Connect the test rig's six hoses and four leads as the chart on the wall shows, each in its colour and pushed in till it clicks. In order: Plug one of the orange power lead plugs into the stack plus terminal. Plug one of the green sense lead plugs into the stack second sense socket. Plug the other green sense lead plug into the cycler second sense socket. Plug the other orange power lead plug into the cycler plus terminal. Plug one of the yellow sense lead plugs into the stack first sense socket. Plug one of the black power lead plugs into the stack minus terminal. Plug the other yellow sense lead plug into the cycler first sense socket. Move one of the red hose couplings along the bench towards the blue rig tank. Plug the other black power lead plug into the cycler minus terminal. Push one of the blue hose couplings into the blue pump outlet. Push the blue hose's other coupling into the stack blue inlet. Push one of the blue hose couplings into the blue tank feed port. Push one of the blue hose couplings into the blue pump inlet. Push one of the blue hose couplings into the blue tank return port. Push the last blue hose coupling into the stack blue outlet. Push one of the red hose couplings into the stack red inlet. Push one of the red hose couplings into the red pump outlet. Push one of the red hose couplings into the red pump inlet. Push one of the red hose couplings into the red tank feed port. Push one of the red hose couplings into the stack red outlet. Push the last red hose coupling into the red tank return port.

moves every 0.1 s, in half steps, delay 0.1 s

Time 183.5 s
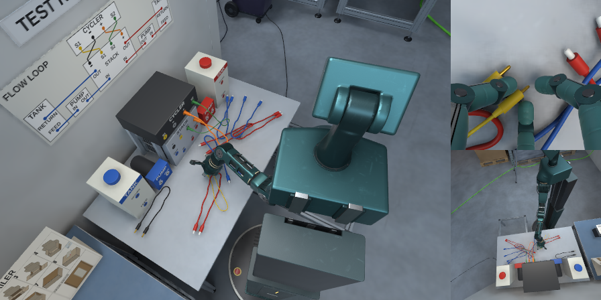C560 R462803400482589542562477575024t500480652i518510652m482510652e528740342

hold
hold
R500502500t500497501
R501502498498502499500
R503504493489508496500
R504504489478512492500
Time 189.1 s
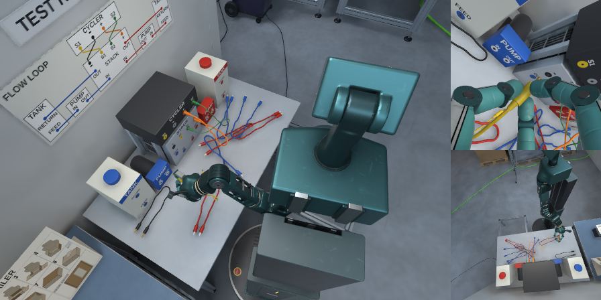C560 R439736354438556554536459584010t500487652i512507650m489506651e529742326

R465428474510488512500
R467428475512488515500
R467428475512488515500
R467426475511488517500
R467426475511488517500
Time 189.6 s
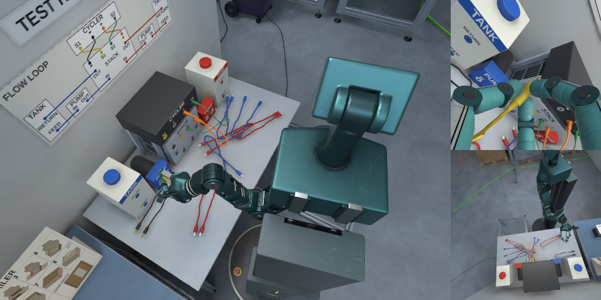C560 R430717347426542552532455583010t500487652i512507650m489506651e517739326

R469428476511488517500
R469426476511488517500
R469426476510488519500
R469426474510488519500
R471428474509488521500
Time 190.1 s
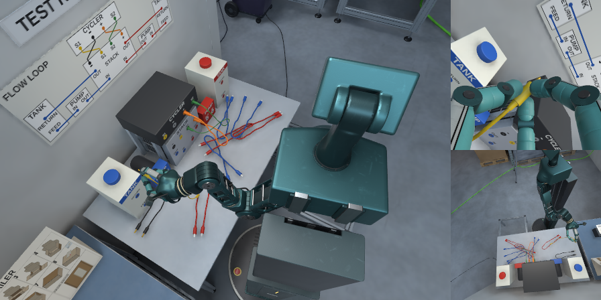C560 R421697340415525546531452582010t500487652i512507650m489506651e506734326

R472430477509490521500
R477442483509492516500
R481456487507494511500
R490476492504496508500
hold
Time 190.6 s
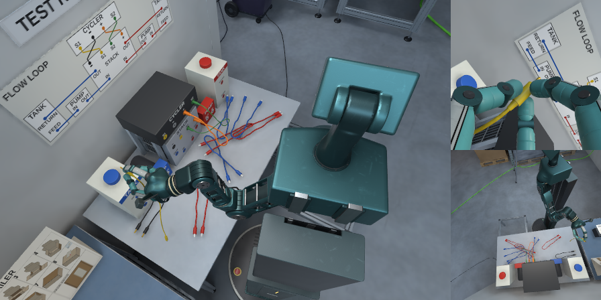C560 R415681335409509541531450581010t500487652i512507650m489506651e497729324

hold
hold
hold
hold
hold
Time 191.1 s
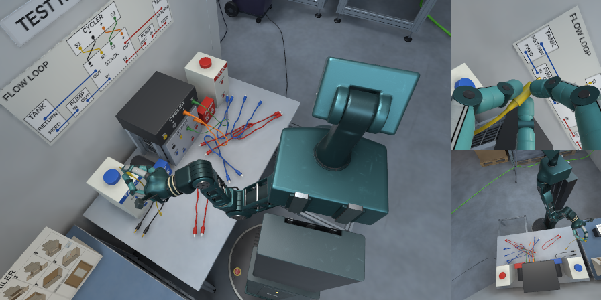C560 R415681335409508541532451581010t500487652i512507650m489506651e497729324

hold
hold
hold
hold
hold
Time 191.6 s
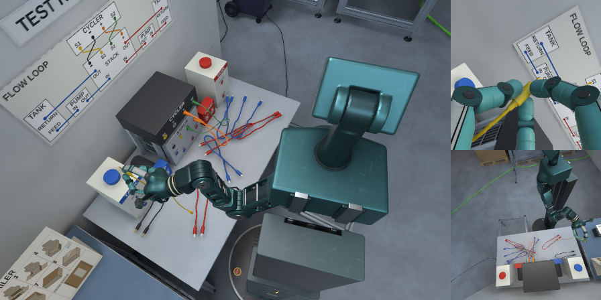C560 R415681335409508541532451581010t500487652i512507650m489506651e497729324

hold
hold
hold
hold
hold
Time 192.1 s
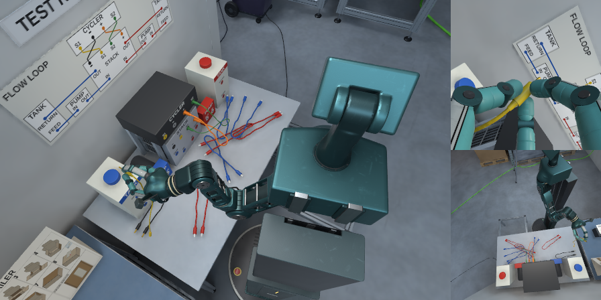C560 R415681335409508541532451581010t500487652i512507650m489506651e497729324

hold
hold
hold
hold
hold
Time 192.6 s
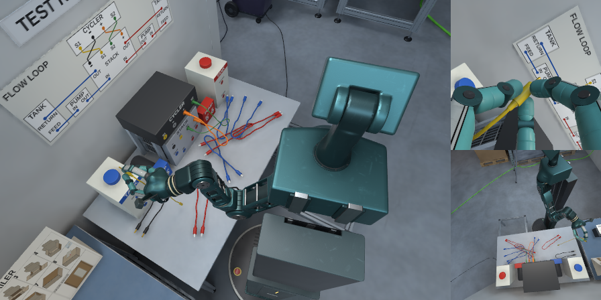C560 R415681335409508541532451581010t500487652i512507650m489506651e497729324

hold
hold
hold
hold
hold
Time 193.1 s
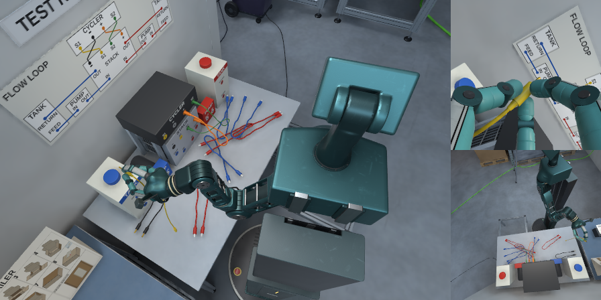C560 R415681335409508541532451581010t500487652i512507650m489506651e497729324

hold
hold
hold
hold
hold
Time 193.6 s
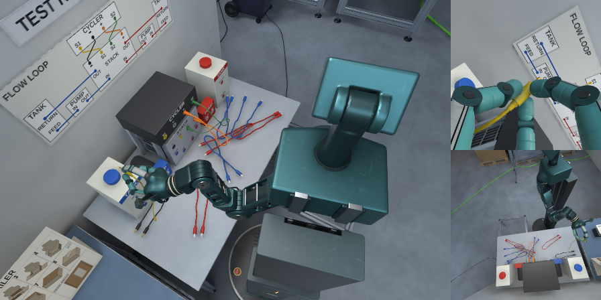C560 R415681335409508541532451581010t500487652i512507650m489506651e497729324

hold
hold
hold
hold
R495522496496500492500
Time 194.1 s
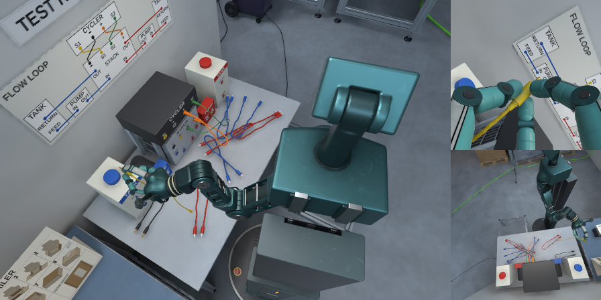C560 R415681335409508541532451581010t500487652i512507650m489506651e497729324

R489546494493500485500
R489566500492500480500
R494574511491500479500
R505578527492502480500
R516574538494502483500
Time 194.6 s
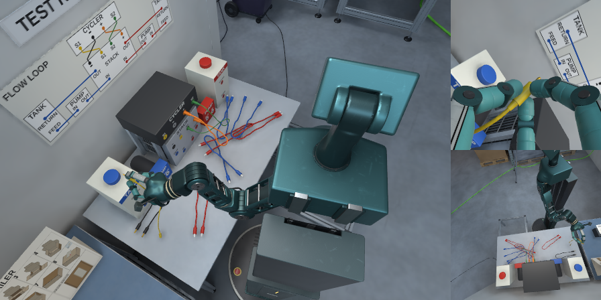C560 R413696336412524540525452584010t500487652i512507650m489506651e500730325

R525566548494502487500
R529562554493502489500
R530560558495504490500
R532556559497504490500
R532556559496504492500
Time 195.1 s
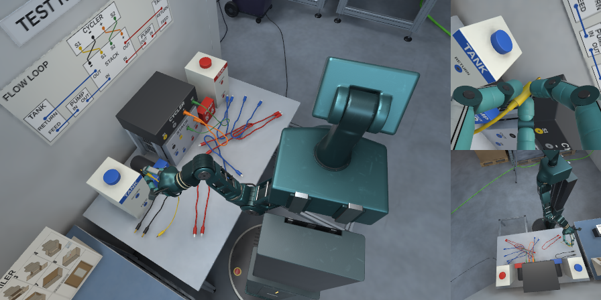C560 R420714349416536541522453586010t500487652i512507650m489506651e511736330

R533554559495502492500
R533552559495502490500
R533552561495504490500
R533552561495504490500
R535550562493504489500
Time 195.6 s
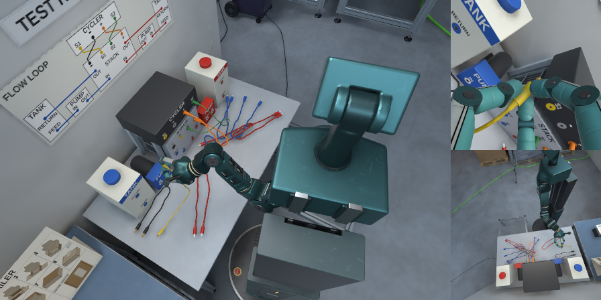C560 R428728365420544541520455587010t500487652i512507650m489506651e520739334

R534548564494504487500
R534548564494502487500
R534546564494502487500
R535542562494504487500
R526534550493504489500
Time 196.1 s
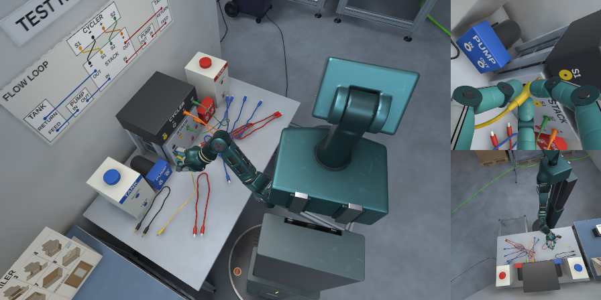C560 R437741382426555540517458589010t500487652i512507650m489506651e525739339

R518524537495502492500
R510512519
hold
hold
hold
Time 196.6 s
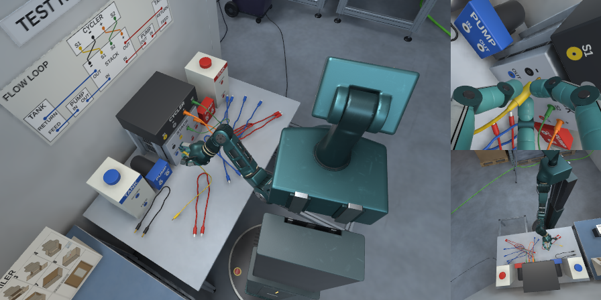C560 R441746388430559539516460590010t500487652i512507650m489506651e525739343

hold
hold
hold
hold
hold
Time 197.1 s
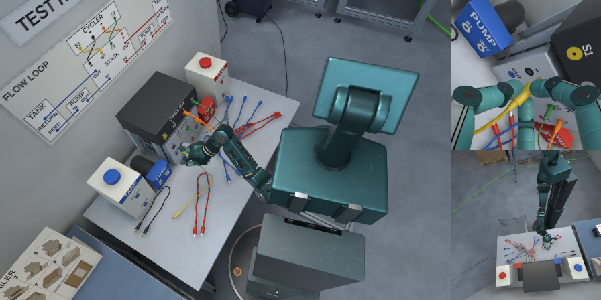C560 R441746388430559539516460590010t500487652i512507650m489506651e525739342

hold
hold
hold
hold
hold
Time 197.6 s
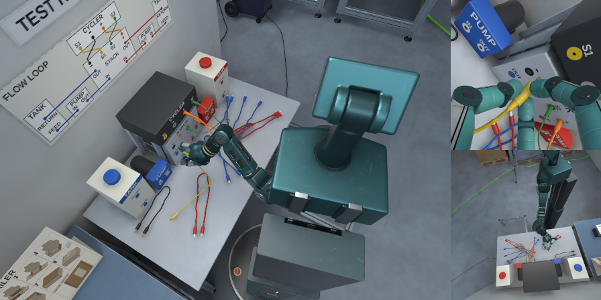C560 R441746388430559539516460590010t500487652i512507650m489506651e525739342

hold
R504512518498500495500
R509526540495500490500
R511540562490500486500
R513550575489500483500
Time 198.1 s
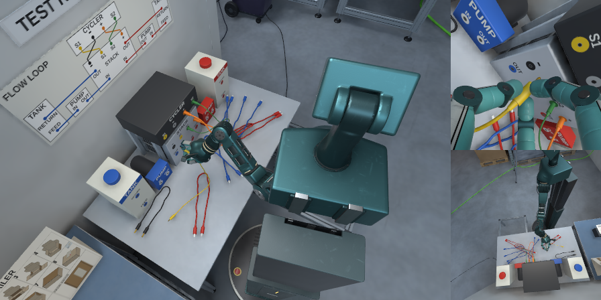C560 R442749393432563538514461591010t500487652i512507650m489506651e524738345

R516554583488500481500t500515491i487492492m518489488
R514556582489500479500t500517490i485491490m520488486
R500552570491500484500t500519489i482490488m523486484
R484546554495500490500t500520489i481489487m524486483
R475538538498500493500
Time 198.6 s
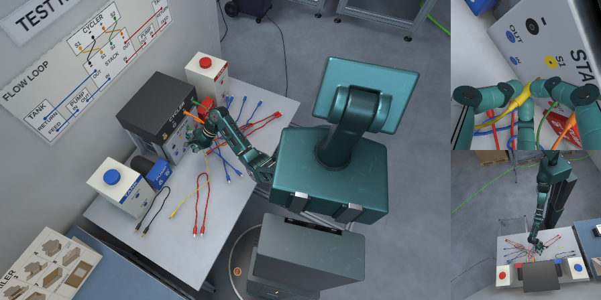C560 R444764413443576530508469595010t500487651i512507650m489506651e518730360

R474526524t500520488
R483514511
R495504502500500500500
Rt500514492i488493492m517489488
R501498498t500514493i489493493m517490489
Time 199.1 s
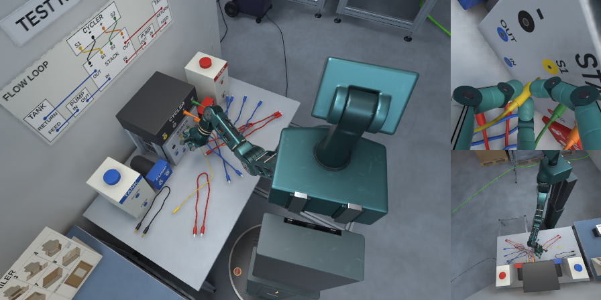C560 R440769418445578530508469595009t500487651i512507650m489506651e513725365

R498500499
R490500503501500503500
R485500507
R485500507501500503500
R487500506
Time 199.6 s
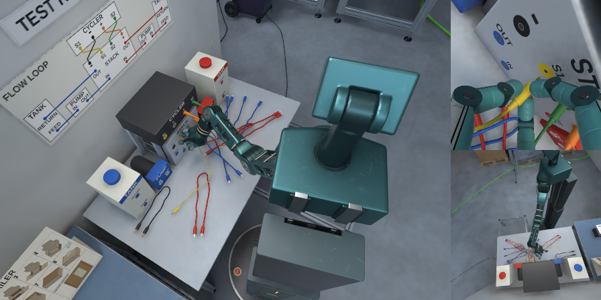C560 R438769419444577531508468595010t500487652i512507650m489506651e512724366

R489498507
R490498505
R490500505
R492500505
hold
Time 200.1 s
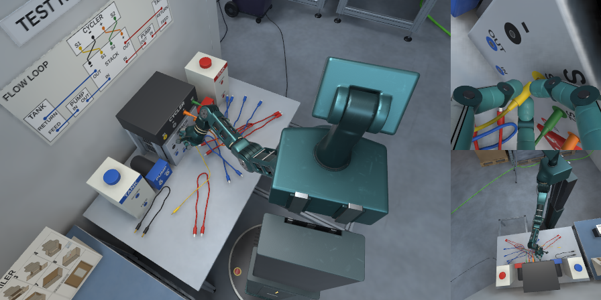C560 R435769420444577531508468594010t500487652i512507650m489506651e510721367

hold
Rt500516491i486492491m519488487
Rt500518489i484490489m521487485
R497500501503500503500t500520488i482489487m524486483
R500500500508500514500
R503500499512500524500
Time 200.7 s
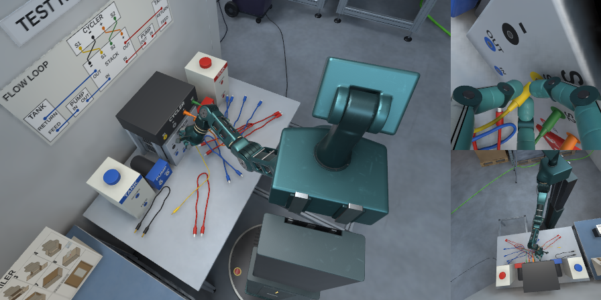C560 R434769420443576531508468594009t500487651i511507650m489506651e510721367

R503498497518500532500
R503496497520500537500
R505496498521500540500
R505500498522502538500i488493492m524485482
R503506497518500532500t500518490i496497498m522486484
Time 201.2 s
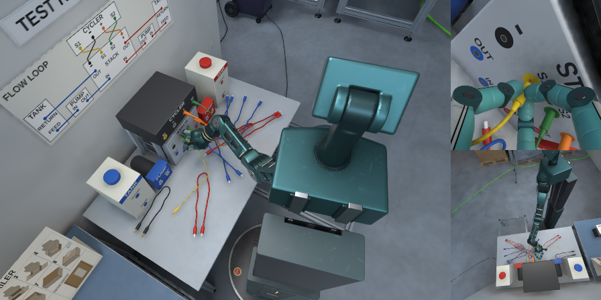C560 R435768420425552541519458589004t500488651i505503646m489506651e520731359

R503504499514500526500t500514493i501501502m518488488
R497500503509500516500t500516491i499500500m520486485
R489498507t499519489i496498498m522484483
R484498509t499521488i493496496m524483481
R481500510t499521487i494497496m524483480
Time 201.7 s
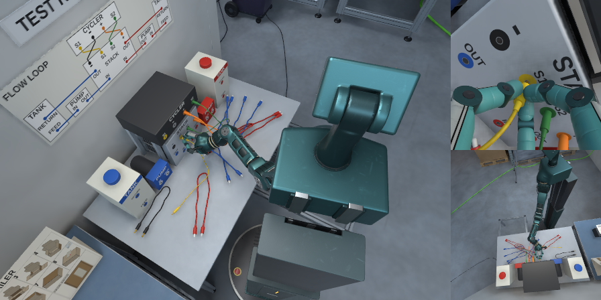C560 R435768420417532545528453584004t500487651i505503647m489506651e524734354

R479500509t499520488i490494492m523483482
R479498511t499520488m523483482
R481498512t499520489m522483483
R481500510t499520488m522483482
Rt499520488m523483482
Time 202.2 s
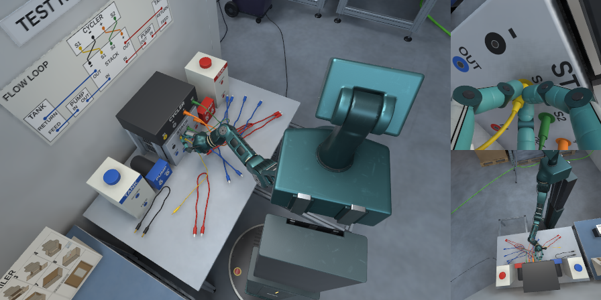C560 R433768421417532545528453584003t500488651i504502645m489506651e522733357

Rt500519489m523487484
hold
hold
R497498501
R508498495
R508500495
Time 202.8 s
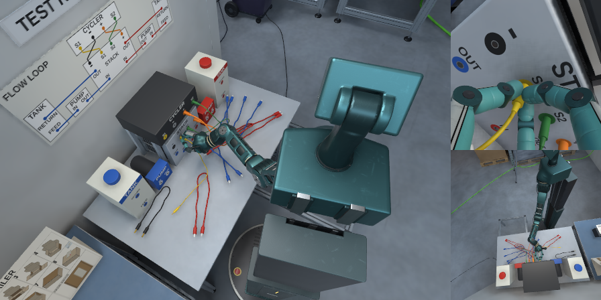C560 R433768421417532545528453584003t500488651i504502645m489506651e522733356

hold
Rt500517491i493496495m521488486
Rt500518490i491495494m523487484
Rt500523486i487493490m528484479
R501500498t500525484i484491487m530482475
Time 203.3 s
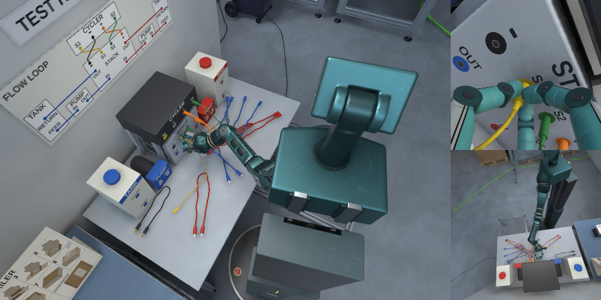C560 R433768421417532546528453584003t500487652i503502645m489506651e523734355

R497502503t500526483i484491486m531482474
R492502505t500523485i486492489m528483477
R488504510t500519489i491495494m524486483
R482504513t500522486i489493491m527484479
R479506516t500524484i486492489m530483475
